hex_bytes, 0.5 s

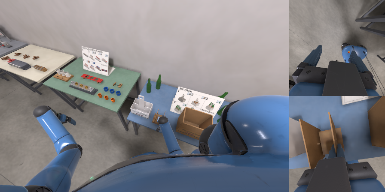R 177 901 366, 16 91 39, 93 0 -37, 6. L -599 735 262, 0 100 0, 96 0 28, 94. Base. Head -16 54. Camera 988, 0 80 59, 100 0 0

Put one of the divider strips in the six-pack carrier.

92E7545127F48237F9FFF800800800800800800000800800800800800
